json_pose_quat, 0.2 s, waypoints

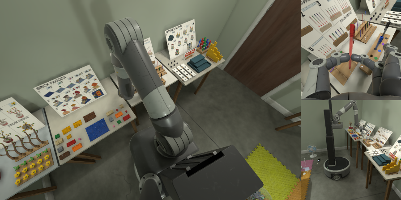R 620 -47 948, 67 -51 -55, -70 -68 -22, 1, tips 0 -14 157, 30 101 173, 0 10 160, -30 101 173. Base. Head -25 60. Camera 1 128 1707, 45 -21 -87, -42 -91 0
{"arm": {"position": [0.620, -0.047, 0.948], "rotation": [0.090, 0.788, -0.390, 0.467], "gripper": 0.001, "thumb": [0.000, -0.014, 0.157], "index": [0.030, 0.101, 0.173], "middle": [0.000, 0.010, 0.160], "ring": [-0.030, 0.101, 0.173]}, "base": [0.000, 0.000, 0.000], "head": [-0.436, 1.046]}

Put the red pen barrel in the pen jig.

{"arm": {"position": [0.609, -0.058, 0.943], "rotation": [0.108, 0.774, -0.351, 0.515], "gripper": 0.000, "thumb": [0.000, -0.012, 0.156], "middle": [0.000, 0.006, 0.158]}, "base": [0.001, 0.000, 0.000]}
